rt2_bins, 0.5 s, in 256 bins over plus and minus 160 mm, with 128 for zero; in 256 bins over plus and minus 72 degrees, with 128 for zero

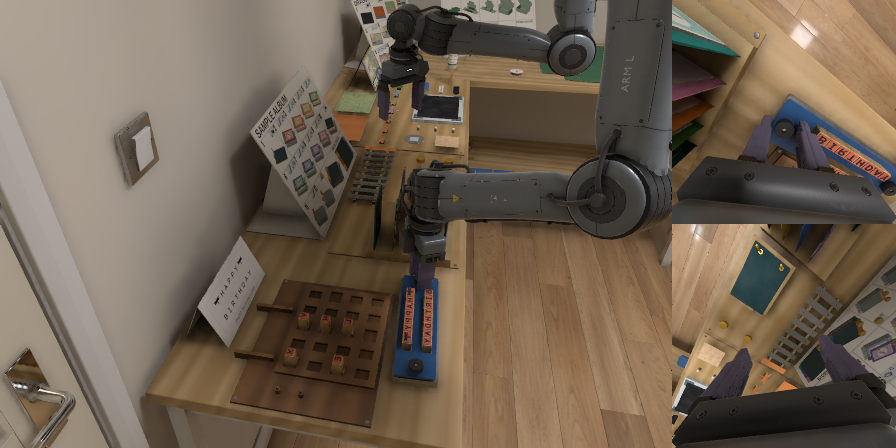R 340 -272 210, 0 0 -100, 71 71 0, 94. L 246 149 37, 0 0 -100, -42 91 0, 36. Base. Camera 238 953 735, 18 -79 -58, -98 -20 -2

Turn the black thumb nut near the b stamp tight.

0 128 128 128 128 128 128 0 128 128 128 128 128 128 255 128 128 128
